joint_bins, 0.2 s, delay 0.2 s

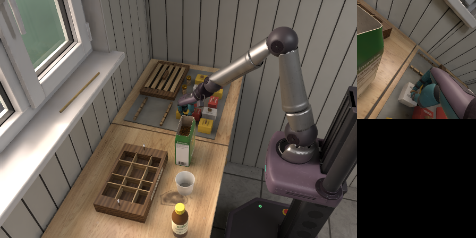R joints 31 27 11 111 48 10 -66, 541 -130 70, 0 0 -100, 100 -2 0, 0, tips 15 36 124, 16 53 125, 6 44 73, -10 40 65, -21 39 58. Torso joints 681. Base. Camera 284 886 1052, 20 -70 -69, -96 -27 -1

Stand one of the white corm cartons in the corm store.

125 126 125 128 126 130 131 0 128 128 128 128 128 128 128 128 127 128 128 127 128 128 127 128 128 128 128
